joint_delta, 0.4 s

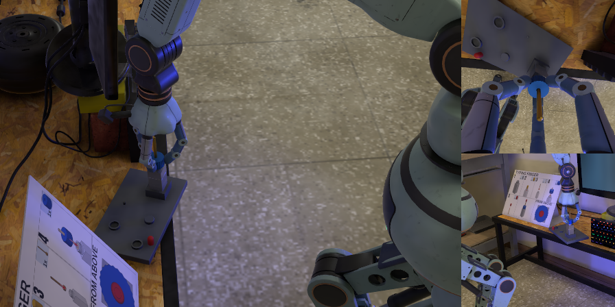R joints 12 53 95 10 20 73, 473 -106 105, 3 1 -100, -6 -100 -2, 26, tips 0 -21 147, 19 11 146, -18 10 146. Torso joints 192. Camera 87 908 1102, 17 -72 -67, -97 -25 2

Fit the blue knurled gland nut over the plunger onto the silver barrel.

R497499504481492520505t500497500i503502500m497501500
